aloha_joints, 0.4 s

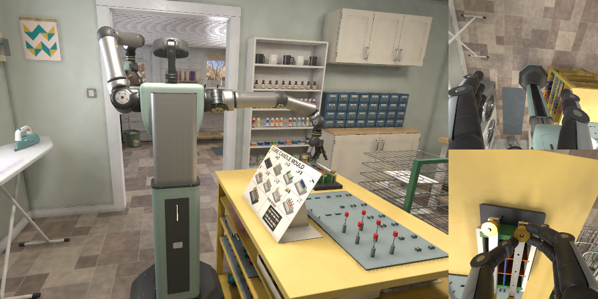R joints 57 101 -98 37 -69 34 111, 71 -869 948, -2 1 -100, 21 -98 -1, 12, tips 0 -16 144, 23 13 145, 0 14 146, -23 85 143. L joints 159 15 -144 84 -83 66 -142, 506 225 1360, 0 0 -100, 0 -100 0, 126, tips 0 76 145, 23 -74 147, 0 -74 147, -23 -74 147. Torso joints 786. Base. Camera -1354 71 1432, 94 -24 -26, -24 -97 3
[2.779, 0.268, -2.519, 1.463, -1.454, 1.148, -2.475, 1.00, 0.000, 0.076, 0.145, 0.023, -0.074, 0.147, 0.000, -0.074, 0.147, -0.023, -0.074, 0.147, 0.996, 1.755, -1.703, 0.650, -1.205, 0.599, 1.934, 0.10, 0.000, -0.016, 0.144, 0.023, 0.013, 0.145, 0.000, 0.014, 0.146, -0.023, 0.085, 0.143, 0.786, 0.000, 0.000, 0.000]

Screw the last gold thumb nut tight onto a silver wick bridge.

[2.778, 0.265, -2.519, 1.461, -1.454, 1.149, -2.475, 1.00, 0.000, 0.076, 0.145, 0.023, -0.074, 0.147, 0.000, -0.074, 0.147, -0.023, -0.074, 0.147, 1.198, 1.769, -1.762, 0.642, -1.292, 0.478, 2.550, 0.00, 0.000, -0.008, 0.141, 0.023, 0.009, 0.144, 0.000, 0.010, 0.144, -0.023, 0.088, 0.141, 0.785, 0.000, 0.000, 0.000]
